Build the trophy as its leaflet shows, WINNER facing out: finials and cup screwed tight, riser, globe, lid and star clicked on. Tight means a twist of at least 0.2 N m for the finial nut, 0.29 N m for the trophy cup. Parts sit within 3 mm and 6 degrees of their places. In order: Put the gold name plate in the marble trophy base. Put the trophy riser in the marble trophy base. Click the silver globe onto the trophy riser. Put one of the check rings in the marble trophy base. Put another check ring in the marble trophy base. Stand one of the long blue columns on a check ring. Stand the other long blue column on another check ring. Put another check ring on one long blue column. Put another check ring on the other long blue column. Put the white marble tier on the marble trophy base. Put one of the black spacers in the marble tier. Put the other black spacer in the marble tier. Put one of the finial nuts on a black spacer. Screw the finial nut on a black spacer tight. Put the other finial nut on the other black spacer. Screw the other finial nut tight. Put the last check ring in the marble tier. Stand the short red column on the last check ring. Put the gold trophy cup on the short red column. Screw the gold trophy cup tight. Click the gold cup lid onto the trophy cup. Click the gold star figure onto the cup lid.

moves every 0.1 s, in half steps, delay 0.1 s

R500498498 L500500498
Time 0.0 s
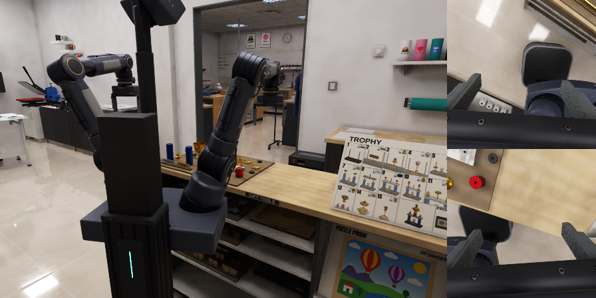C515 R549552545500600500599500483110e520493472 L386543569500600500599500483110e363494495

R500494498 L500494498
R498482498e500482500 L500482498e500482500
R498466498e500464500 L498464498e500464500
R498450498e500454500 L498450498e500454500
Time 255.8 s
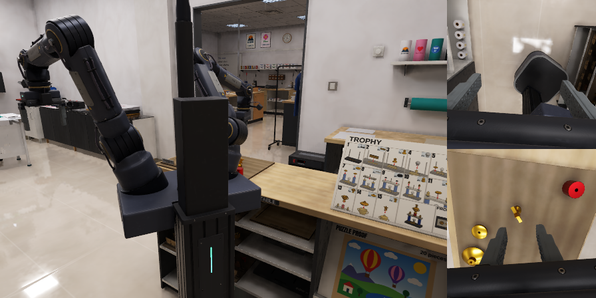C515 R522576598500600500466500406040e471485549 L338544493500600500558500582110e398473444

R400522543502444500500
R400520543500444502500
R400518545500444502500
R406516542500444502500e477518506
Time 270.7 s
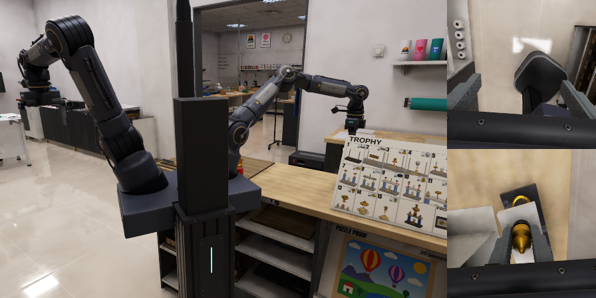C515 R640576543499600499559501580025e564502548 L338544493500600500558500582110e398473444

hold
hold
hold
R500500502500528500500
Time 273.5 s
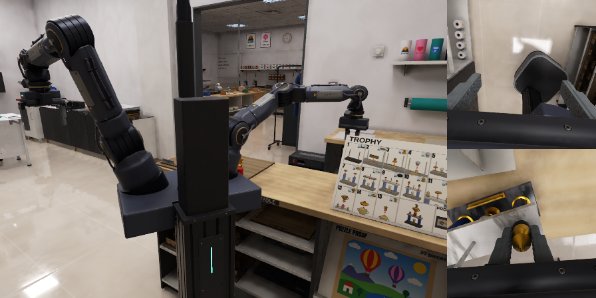C515 R640576542499600499428500569025e565520563 L338544493500600500558500582110e398473444

R502502502498618498500
R502500500498594500500e502516504
R502500500500568498500
R500500500500536498500
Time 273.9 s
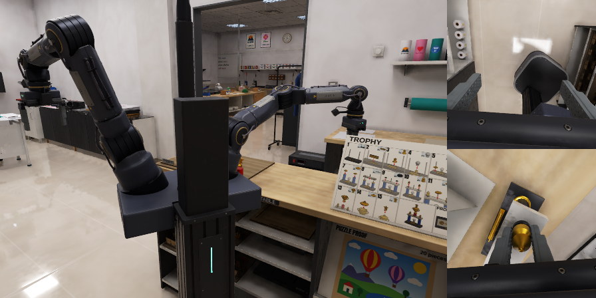C515 R640576543499600500499500600025e566523564 L338544493500600500558500582110e398473444

hold
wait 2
R500500500500500500515
R500500500500500500512
hold
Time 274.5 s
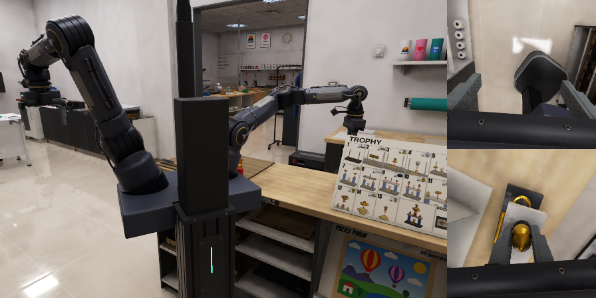C515 R640576543499600500505500600025e566523564 L338544493500600500558500582110e398473444

R500500500
hold
hold
R498496498500484500500
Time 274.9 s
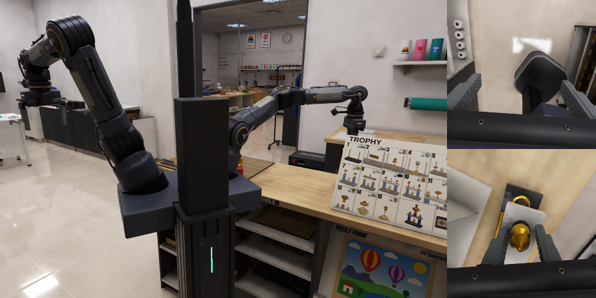C515 R640576543499600500505500600037e566524564 L338544493500600500558500582110e398473444

R500492498500456500500
R500490498500426500500e498492496
R500494498500398500500e498490496
R498496498500384500500
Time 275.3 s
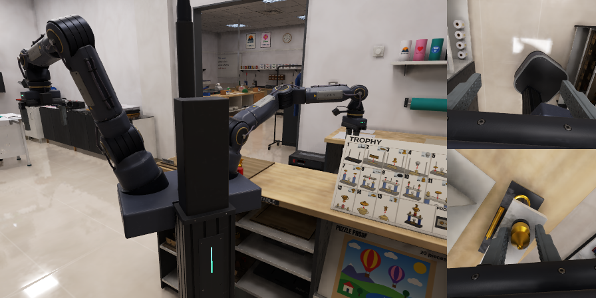C515 R640575543499600499476501597037e566522564 L338544493500600500558500582110e398473444

R498496498500380500500e496484496
R498498498502380500500
R498500498502378500500
R500498498500378500500e499486494
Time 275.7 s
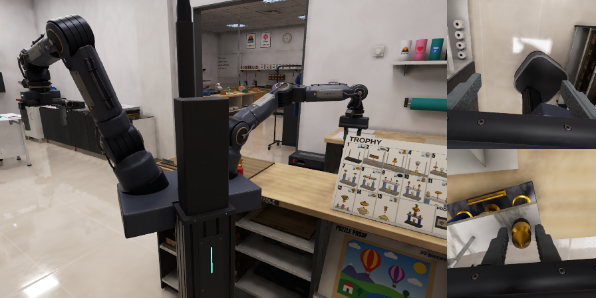C515 R640575543500600499412500547037e565519563 L338544493500600500558500582110e398473444

R498498500500378500500
R498498500500378500500
R498498500502378500500e499484490
R500498498500378500500
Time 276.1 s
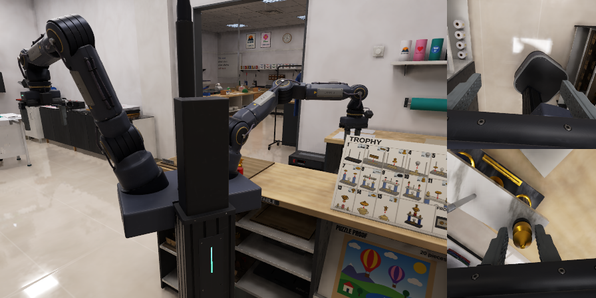C515 R640575543500600500411500454037e564515560 L338544493500600500558500582110e398472444

R500500498500378500500
R498498498500380500500e499486490
R498498498500378500500
R498498500500376500500
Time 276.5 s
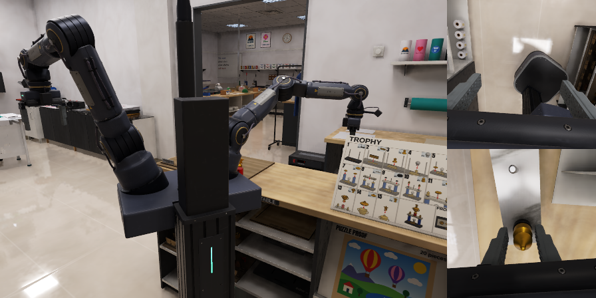C515 R641575543500600500467500406037e564512559 L338544493500600500558500582110e398473444

R498498500500378500500
R496498498500378500500e499486490
R498498498500378500500
R498498500500378500500
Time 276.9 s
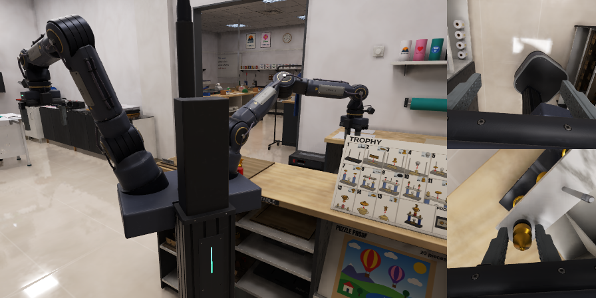C515 R640575543500600500551500414037e564509556 L338544493500600500558500582110e398473444

R498498500500378500500
R498498498500380500500e501486486
R498498498500380500500
R500498500500392500500
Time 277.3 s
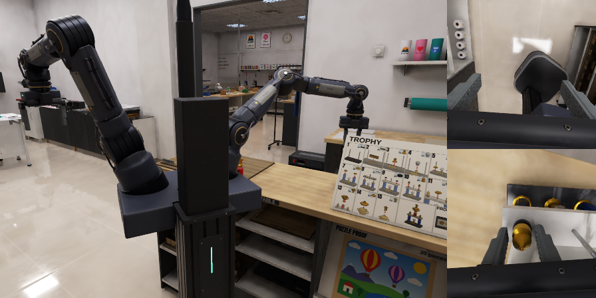C515 R640575543499600500598501482037e564505553 L338544493500600500558500582110e398473444

R498498500500420500500
R498498498500448500463
R498498498500476500500
hold
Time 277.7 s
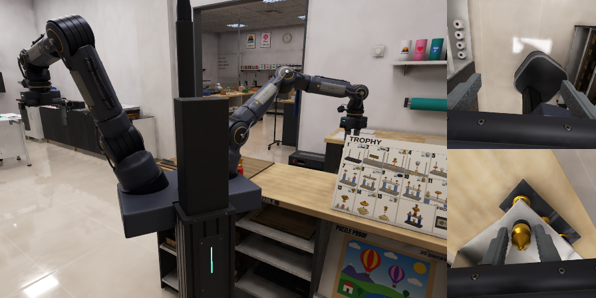C515 R640575543499600500591501542037e564503550 L338544493500600500558500582110e398473444

hold
hold
hold
R500500500500516500500
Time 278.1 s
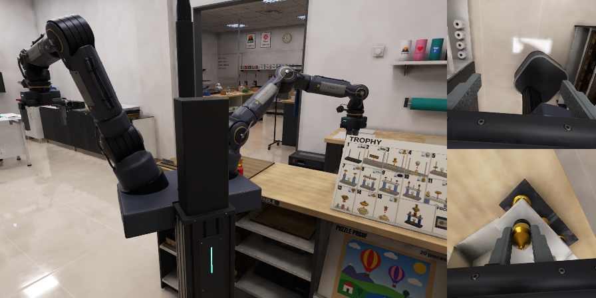C515 R640575543499600499589501545025e564503550 L338544493500600500558500582110e398473444

R500500500500544500500e501510510
R500500500500576500500
R500500500500602500500
R500500500500614500500e501516516
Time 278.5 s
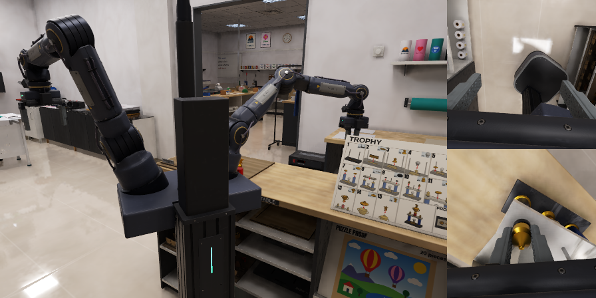C515 R640575543499600500600501509025e564504551 L338544493500600500558500582110e398473444

R500498500500622500500
R498498500500620500500
R498500500500624500500e498516518
R498500500500620500500
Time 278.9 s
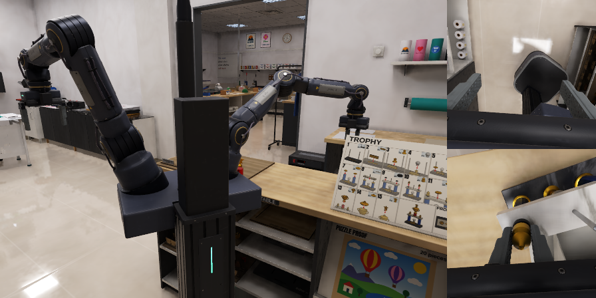C515 R640575543499600500571501430025e564507554 L338544493500600500558500582110e398473444

R498500500498620500500
R498500500498622500500e501520516
R498500500500622500500
R498498500500620500500
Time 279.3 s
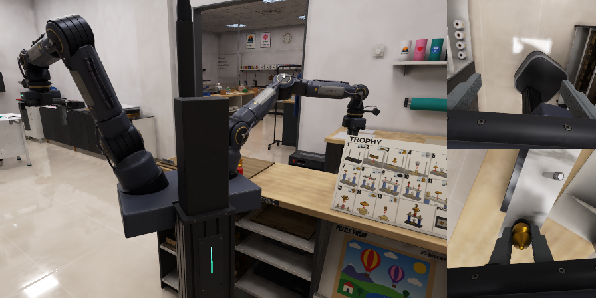C515 R640575543500600500493500400025e564511558 L338544493500600500558500582110e398472444

R498498500500622500500e501520514
R498498500500620500500
R500498502498622500500
R500498500498624500500e503518510
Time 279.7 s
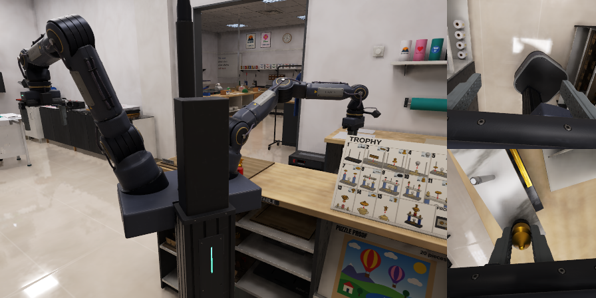C515 R640575543500600500420500440025e564514560 L338544493500600500558500582110e398473444

R500500500500624500500
R500500500500622498500e501518510
R498498500500622500500
R498498500500622500500e501518508
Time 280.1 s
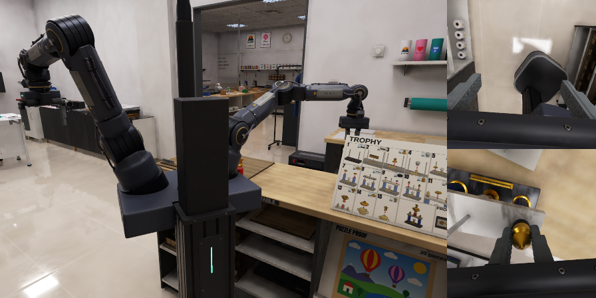C515 R640575543500600499406500534025e565519562 L338544493500600500558500582110e398473444

R500498502500620500500
R500498500500622500500
R500498500500620498500e501516508
R500498500500606498500
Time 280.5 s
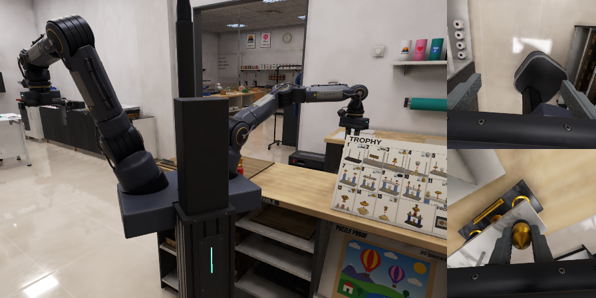C515 R640575543499600500454500589025e565521563 L338544493500600500558500582110e398473444

R500498500498582500500
R500498500498550500500
R500498500500522500500
hold
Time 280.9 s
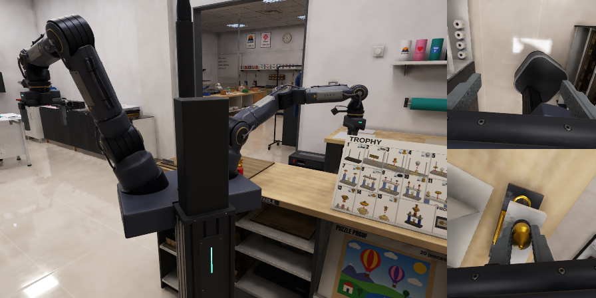C515 R640575543499600499504501600025e566523564 L338544493500600500558500582110e398473444

R500498500500500498500
hold
hold
R500498500500500500515
R500498500500500500512
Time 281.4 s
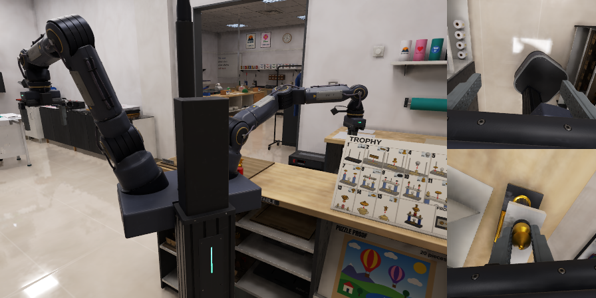C515 R640575543499600499505501600025e566523564 L338544493500600500558500582110e398473444

hold
hold
hold
hold
R498500498500484500500
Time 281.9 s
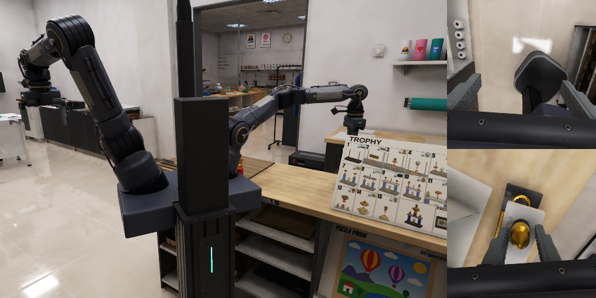C515 R640575543499600499505501600037e566523564 L338544493500600500558500582110e398473444

R498500498500456500500e500500500
R498500498500424500500
R498498498500398500500e498492498
R500498500500386500500
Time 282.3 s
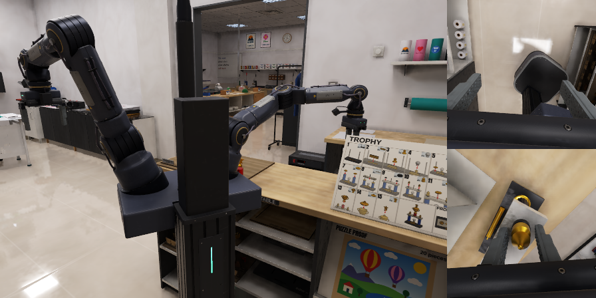C515 R640576543499600499476501597037e565522564 L338544493500600500558500582110e398473444

R500498500500380500500
R498498498502380500500e497484494
R496498498502378500500
R498498500500380500500
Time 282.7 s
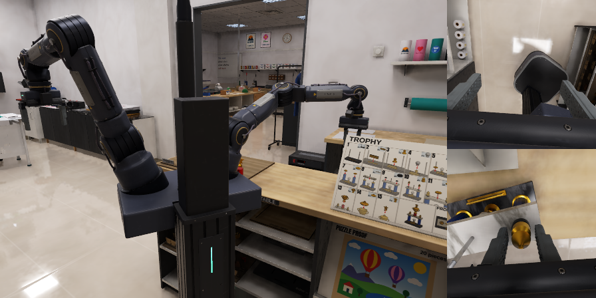C515 R640575543500600499412500547037e565519563 L338544493500600500558500582110e398473444

R498498500500378500500e497486494
R500498500500378500500
R500498500500378500500
R498496498500380500500e499484490
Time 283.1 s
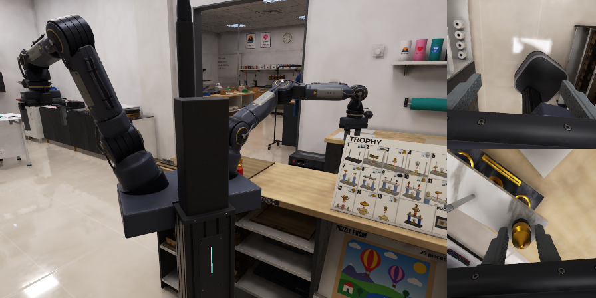C515 R640576543500600500407500463037e564516561 L338544493500600500558500582110e398473444

R498498498500378500500
R498498498500378500500
R498496498500378500500e499484490
R498496498500378500500
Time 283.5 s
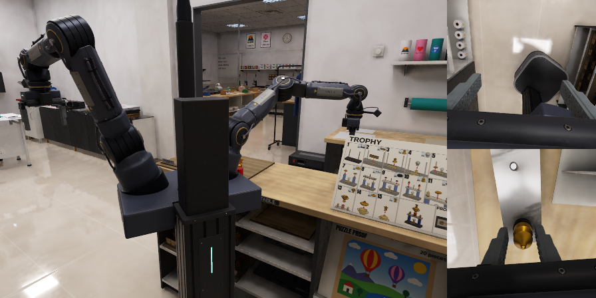C515 R640575543500600500467500405037e564512559 L338544493500600500558500582110e398473444

R498500500500380502500
R498500500500378502500
R500498498500380500500e499486488
R498498498500380500500
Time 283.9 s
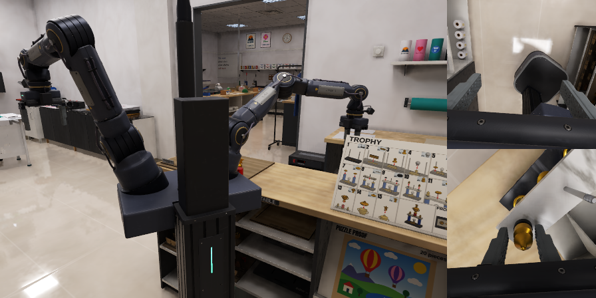C515 R640575543499600500560501420037e564508555 L338544493500600500558500582110e398473444

R498500500500380500500
R500498498502378500500e499486484
R500498498502378500500
R500498500500394500500
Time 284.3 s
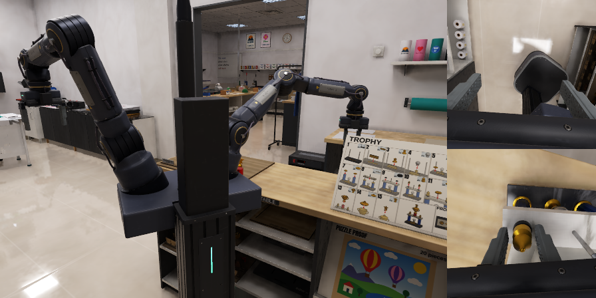C515 R640575543499600500599501484037e564506553 L338544493500600500558500582110e398472444

R500498500500418500500
R498498498500448500463
hold
hold
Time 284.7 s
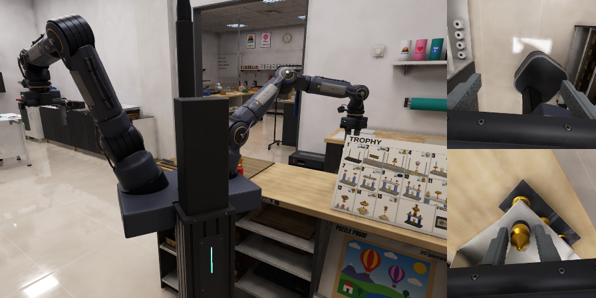C515 R640575543499600500590501543037e564504550 L338544493500600500558500582110e398472444

hold
hold
hold
R502498500500516498500
R502498502500544498500e499508510
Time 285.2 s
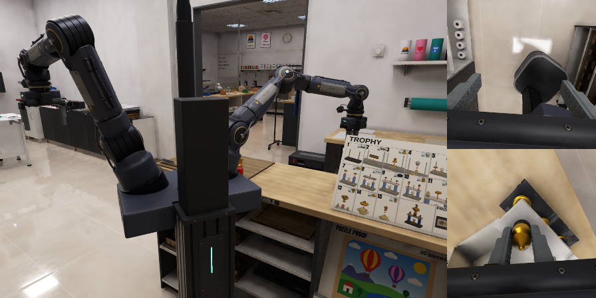C515 R640575543499600500590501544025e564504550 L338544493500600500558500582110e398472444

R502498502500576498500
R500500502500600498500
R500500500500616498500e500516518
R500500500500622500500
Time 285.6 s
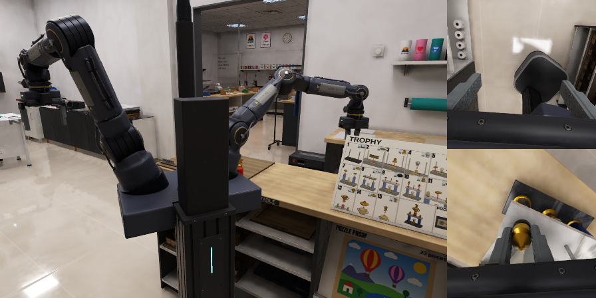C515 R640575543499600500600501499025e564505552 L338544493500600500558500582110e398473444

R500500500500622500500
R498498500500622500500
R498498500500622500500e500518518
R498498500498620500500
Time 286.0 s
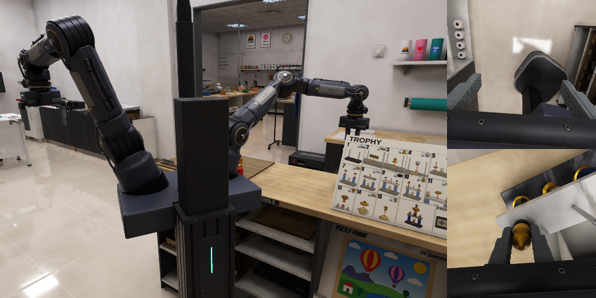C515 R640575543499600500563501423025e564508555 L338544493500600500558500582110e398473444

R498498500498620500500
R498498502500622500500
R498500502500624498500e501520516
R498500502500622498500
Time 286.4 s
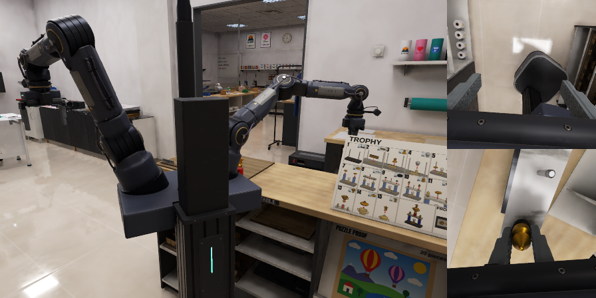C515 R640575543500600500482500402025e564512558 L338544493500600500558500582110e398473444

R498500502500620500500
R498500502500620500500e503518512
R500500502500620500500
R500500502500622500500
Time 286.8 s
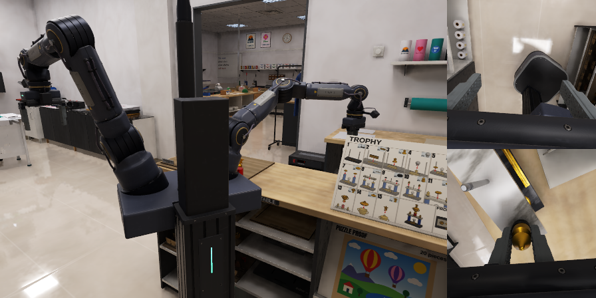C515 R640575542500600500409500460025e565516561 L338544493500600500558500582110e398473444

R500500502500620500500e503520508
R500500502500622500500
R500498502500622498500
R500498502500622498500e501518510
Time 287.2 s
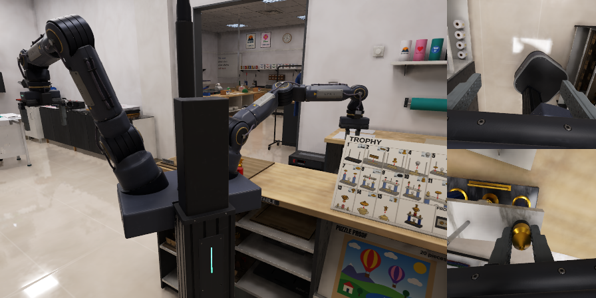C515 R640575542500600499406500533025e565519563 L338544493500600500558500582110e398473444

R500498502500622498500
R502498502500620498500
R502498502500608498500e504514504
R502498502500582500500
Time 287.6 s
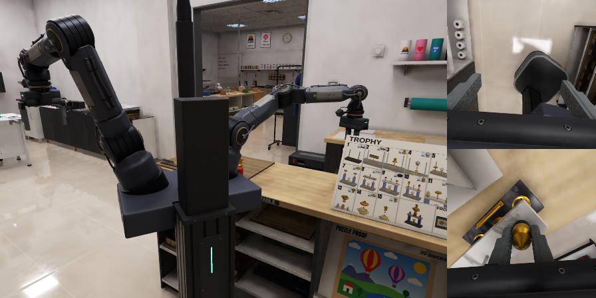C515 R640576543499600499464500593025e565522564 L338544493500600500558500582110e398473444

R502498502500552500500
hold
R502498502500506498500
hold
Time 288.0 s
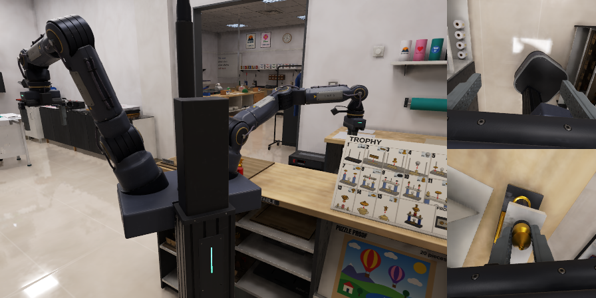C515 R640576543499600500505500600025e566524564 L338544493500600500558500582110e398473444

hold
R502498502500498498515
R502498502500498498512
hold
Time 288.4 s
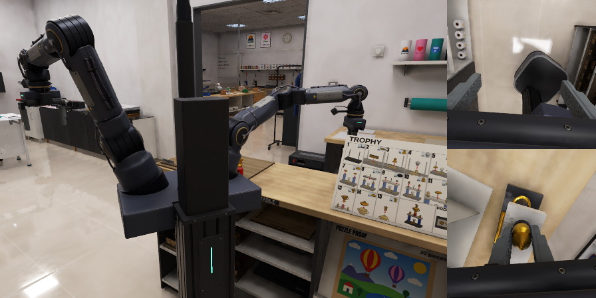C515 R640575543499600500505500600032e566524564 L338544493500600500558500582110e398473444

hold
R498500498500484500500
R498500496500456500500
R498498498500424500500e498494498
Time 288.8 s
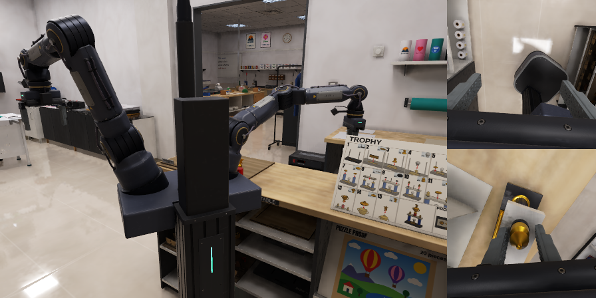C515 R640576543500600500497500600037e566523564 L338544493500600500558500582110e398473444

R498498498500400500500
R498498498500384500500
R500496498500380500500e499486494
R500498498500380500500
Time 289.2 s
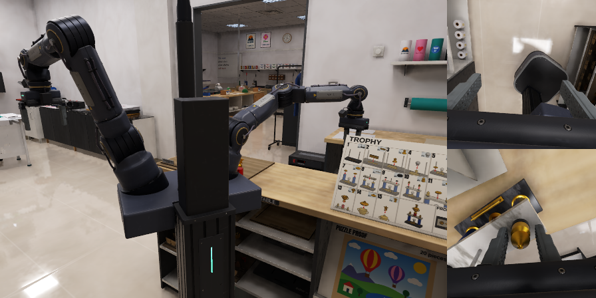C515 R640575543500600499425500566037e565520563 L338544493500600500558500582110e398473444

R500500498500376500500e498488496
R498500498502380500500
R496498498500378500500
R496498498500378500500e497486494
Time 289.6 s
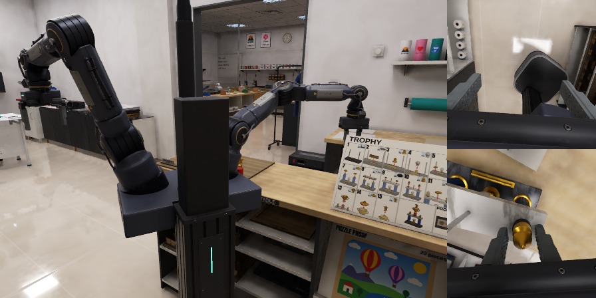C515 R640576543500600500400500495037e565518562 L338544493500600500558500582110e398472444

R498498500500380500500
R498498498500380500500
R498498500500378500500e499482490
R498498498500378500500
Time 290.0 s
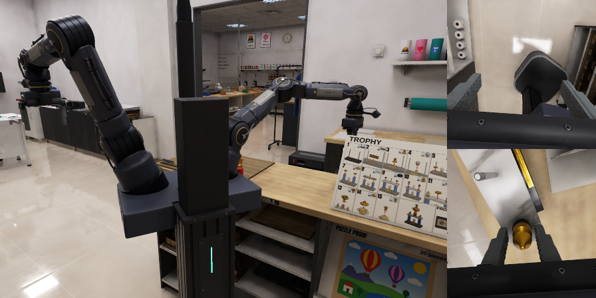C515 R640576543500600500438500421037e564514560 L338544493500600500558500582110e398473444

R500498498500376502500
R500496498500376500500e501484486
R498498500500376500500
R496498500500380500500
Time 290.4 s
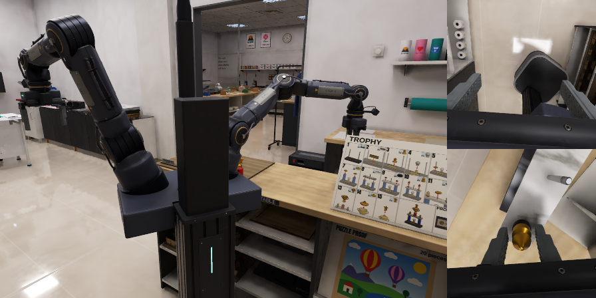C515 R640576543500600500521500402037e564511558 L338544493500600500558500582110e398473444

R498496498500378500500e499484486
R498496498500382500500
R500498500500380500500
R500498500500378500500e501486486
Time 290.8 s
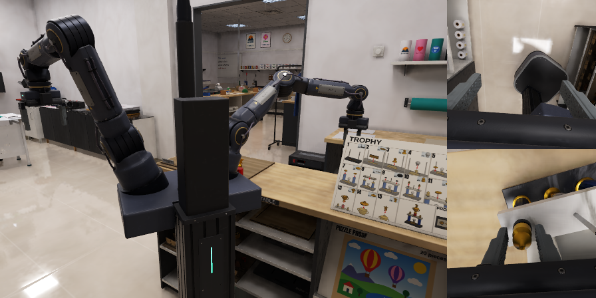C515 R640575543500600500588500452037e564507555 L338544493500600500558500582110e398473444

R498500498500378500500
R498500498500390500500
R498498498500418500500
R500498500500450500463
